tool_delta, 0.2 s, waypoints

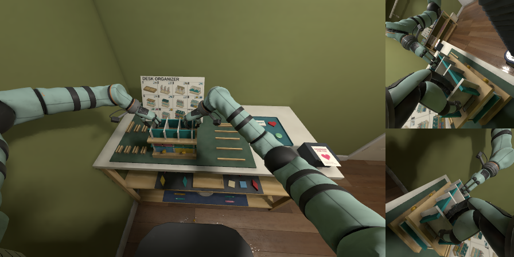R -2 438 433, 1 98 17, -100 0 4, 25, tips 13 21 104, 18 58 105, 4 58 105. L -193 437 439, 1 98 17, -100 0 5, 24, tips 13 -21 104, 17 -58 105, 3 -58 105. Base. Camera 1442, 0 72 69, 100 0 0

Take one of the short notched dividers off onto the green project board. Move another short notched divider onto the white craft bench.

R500500500500500500498t500502500i500498500m500498500 L499500500500500500498t500498500i500502500m500502500 B500500500
